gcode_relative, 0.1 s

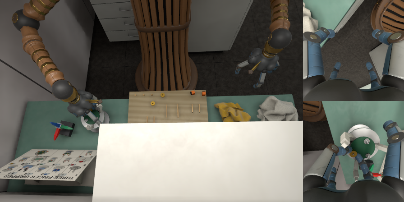R 551 -395 134, 1 0 -100, 66 -75 0, 20, tips 0 -20 178, 116 0 176, 2 20 178, -117 0 176. L 340 499 109, 0 0 -100, -1 -100 0, 150, tips 0 85 179, 85 0 179, 0 -84 179, -84 0 179. Base. Camera 861 50 1125, -33 -10 -94, -1 99 -10

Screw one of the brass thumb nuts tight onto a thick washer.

T1 G91 G1 X0.6 Y-0.2 Z0.0 A0.1 B-0.1 C5.7 S22.1
T1 M100 (middle) 0.1 1.0 0.0
T2 G91 G1 X0.0 Y0.0 Z0.0 A0.0 B0.0 C0.0 S150.2
